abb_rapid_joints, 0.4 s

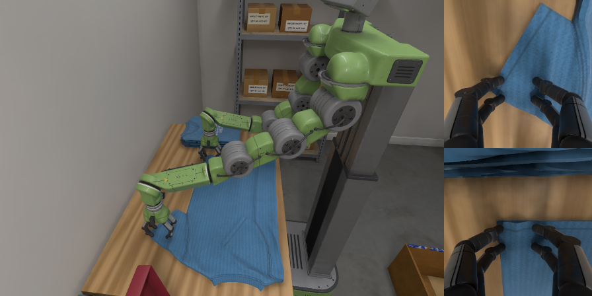R joints -7 10 25 67 134 128 -40, 538 -137 16, 0 0 -100, -100 -2 0, 46, tips 19 -31 147, 18 31 147, -18 31 147, -18 -31 147. L joints 15 54 1 27 29 -97 15, 649 355 16, 0 0 -100, -100 -2 0, 46, tips 18 31 146, 18 -31 146, -18 -31 146, -18 31 146. Torso joints 735. Base. Camera 320 917 868, 12 -80 -59, -99 -14 0
T_ROB_R: MoveAbsJ [-7.4,9.8,25.5,67.1,134.3,128.2,-39.7], vmax, fine, tool0;
T_ROB_R: g_MoveTo 46.3;
T_ROB_R: Set_thumb [18.8,-30.9,146.8];
T_ROB_R: Set_index [18.4,31.4,146.6];
T_ROB_R: Set_middle [-18.4,31.1,146.5];
T_ROB_R: Set_ring [-18.4,-31.0,146.7];
T_ROB_L: MoveAbsJ [15.5,53.5,0.9,26.6,29.4,-97.0,15.1], vmax, fine, tool0;
T_ROB_L: g_MoveTo 45.9;
T_ROB_L: Set_thumb [18.3,31.2,146.2];
T_ROB_L: Set_index [18.4,-30.7,145.9];
T_ROB_L: Set_middle [-18.4,-31.0,146.4];
T_ROB_L: Set_ring [-18.4,31.1,146.0];
Set_torso [734.5];
Set_base [0.0,0.0,0.0];

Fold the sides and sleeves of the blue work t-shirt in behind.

T_ROB_R: MoveAbsJ [-7.4,9.8,25.2,67.1,134.6,127.7,-39.4], vmax, fine, tool0;
T_ROB_R: g_MoveTo 11.7;
T_ROB_R: Set_thumb [18.8,-14.2,142.7];
T_ROB_R: Set_index [18.4,8.5,140.5];
T_ROB_R: Set_middle [-18.4,8.4,140.4];
T_ROB_R: Set_ring [-18.4,-8.3,140.7];
T_ROB_L: MoveAbsJ [15.5,54.0,0.2,26.1,29.2,-96.5,14.8], vmax, fine, tool0;
T_ROB_L: g_MoveTo 10.0;
T_ROB_L: Set_thumb [18.3,13.6,141.2];
T_ROB_L: Set_index [18.4,-5.8,138.2];
T_ROB_L: Set_middle [-18.4,-5.5,138.4];
T_ROB_L: Set_ring [-18.4,6.1,138.4];
Set_base [-0.1,0.0,0.0];
